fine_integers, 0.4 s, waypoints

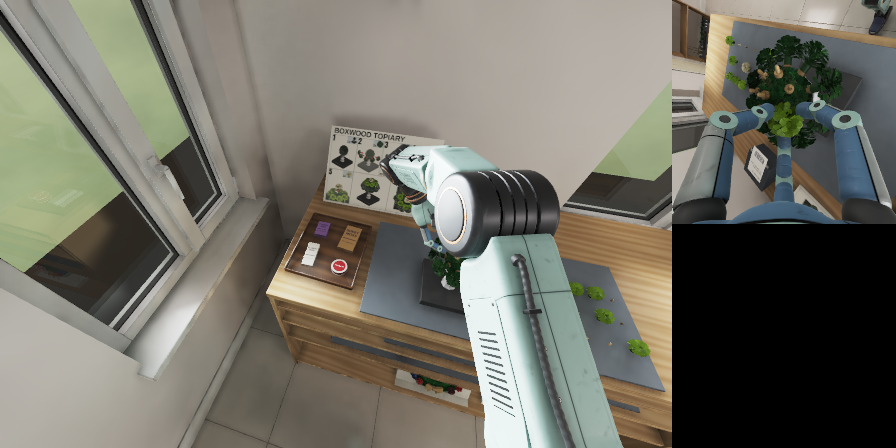R 560 53 1001, -17 -67 -72, 17 70 -69, 30, tips 0 -20 147, 20 12 146, -22 13 147. Base. Head 15 48. Camera 44 230 1570, 65 17 -74, 26 -97 0
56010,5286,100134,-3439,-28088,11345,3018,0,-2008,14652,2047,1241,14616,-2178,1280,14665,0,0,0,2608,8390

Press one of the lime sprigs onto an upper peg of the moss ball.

55869,5041,99934,-3456,-28102,11218,1600,0,-1378,14442,1230,761,14311,-1313,758,14353,-9,-42,-6,2606,8390
